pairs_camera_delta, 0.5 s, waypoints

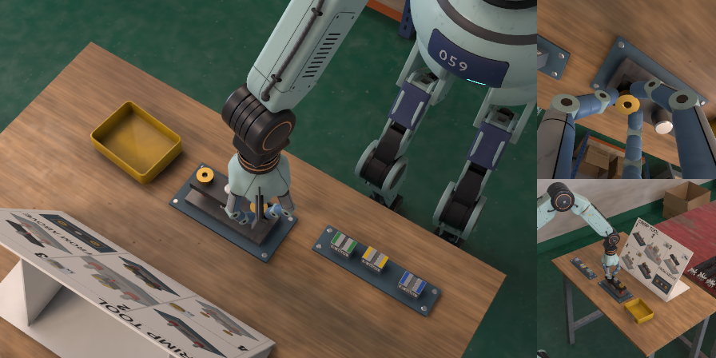R -14 43 1262, -1 49 87, -87 -43 24, 22, tips 0 -18 145, 20 1 144, -7 17 143. Base. Camera 1191, 1 -50 -87

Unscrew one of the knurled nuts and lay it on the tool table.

position x=-1 y=+3 z=-1 rotation rx=-0.1 ry=-11.5 rz=-19.6 grip=-16 thumb thumb_x=-1 thumb_y=+18 thumb_z=-9 index index_x=-25 index_y=-5 index_z=-12 middle middle_x=+11 middle_y=-22 middle_z=-11 | base forward=+0 left=+0 turn_left=+0.0
